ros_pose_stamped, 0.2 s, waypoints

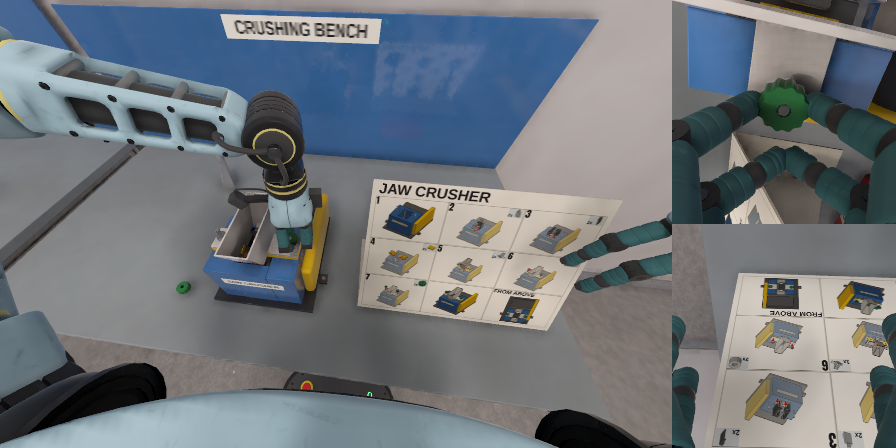R 283 -369 271, 0 0 -100, 0 100 0, 112, tips 19 -66 131, 19 66 131, -19 66 131, -19 -66 131. L 362 98 181, 0 0 -100, 99 15 0, 21, tips 18 18 129, 19 -19 131, -19 -4 125, -19 6 126. Camera 126 6 543, 60 5 -79, 9 -100 0
right_pose: {position: {x: 0.2832, y: -0.3687, z: 0.2710}, orientation: {x: 0.000, y: -1.000, z: 0.000, w: 0.001}}
right_gripper: {position: 0.1117}
right_thumb: {thumb_x: 0.0186, thumb_y: -0.0659, thumb_z: 0.1311}
right_index: {index_x: 0.0186, index_y: 0.0657, index_z: 0.1312}
right_middle: {middle_x: -0.0186, middle_y: 0.0657, middle_z: 0.1312}
right_ring: {ring_x: -0.0186, ring_y: -0.0657, ring_z: 0.1312}
left_pose: {position: {x: 0.3618, y: 0.0982, z: 0.1808}, orientation: {x: 0.650, y: 0.760, z: 0.000, w: 0.001}}
left_gripper: {position: 0.0209}
left_thumb: {thumb_x: 0.0183, thumb_y: 0.0182, thumb_z: 0.1295}
left_index: {index_x: 0.0186, index_y: -0.0189, index_z: 0.1305}
left_middle: {middle_x: -0.0186, middle_y: -0.0038, middle_z: 0.1253}
left_ring: {ring_x: -0.0186, ring_y: 0.0062, ring_z: 0.1258}

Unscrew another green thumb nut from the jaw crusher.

right_pose: {position: {x: 0.2837, y: -0.3690, z: 0.2707}, orientation: {x: 0.000, y: -1.000, z: 0.000, w: 0.001}}
right_thumb: {thumb_x: 0.0186, thumb_y: -0.0658, thumb_z: 0.1312}
left_pose: {position: {x: 0.3704, y: 0.1010, z: 0.1825}, orientation: {x: 0.486, y: 0.874, z: 0.000, w: 0.000}}
left_gripper: {position: 0.0059}
left_thumb: {thumb_x: 0.0183, thumb_y: -0.0028, thumb_z: 0.1205}
left_index: {index_x: 0.0186, index_y: 0.0161, index_z: 0.1115}
left_middle: {middle_x: -0.0186, middle_y: 0.0142, middle_z: 0.1143}
left_ring: {ring_x: -0.0186, ring_y: -0.0128, ring_z: 0.1148}
